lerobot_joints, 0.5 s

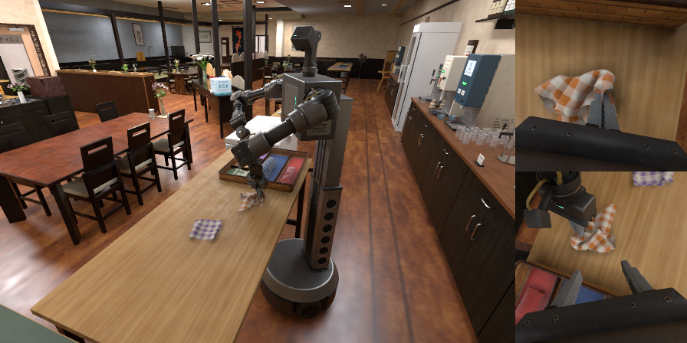R joints 68 44 -109 123 -37 -21 61, 347 -138 160, 0 50 -87, 100 0 0, 71. L joints 63 5 -118 98 -51 -22 47, 291 5 48, -16 -19 -97, -76 65 0, 2. Torso joints 921. Base. Camera 533 1261 841, -16 -88 -45, -98 18 0
{"right_j1.pos": 67.8, "right_j2.pos": 44.1, "right_j3.pos": -109.3, "right_j4.pos": 123.2, "right_j5.pos": -37.1, "right_j6.pos": -20.8, "right_j7.pos": 61.3, "right_grip.pos": 64, "left_j1.pos": 62.9, "left_j2.pos": 4.6, "left_j3.pos": -118.3, "left_j4.pos": 98.1, "left_j5.pos": -51.2, "left_j6.pos": -21.7, "left_j7.pos": 47.3, "left_grip.pos": 2, "t1.pos": 921.2, "forward.pos": 0.0, "left.pos": 0.0, "turn_left.pos": 0.0}

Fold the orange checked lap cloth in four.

{"right_j1.pos": 67.7, "right_j2.pos": 44.1, "right_j3.pos": -109.3, "right_j4.pos": 123.2, "right_j5.pos": -37.1, "right_j6.pos": -20.9, "right_j7.pos": 61.3, "right_grip.pos": 64, "left_j1.pos": 62.8, "left_j2.pos": 4.5, "left_j3.pos": -118.3, "left_j4.pos": 97.9, "left_j5.pos": -51.2, "left_j6.pos": -21.7, "left_j7.pos": 47.4, "left_grip.pos": 18, "t1.pos": 921.2, "forward.pos": 0.0, "left.pos": 0.0, "turn_left.pos": 0.0}
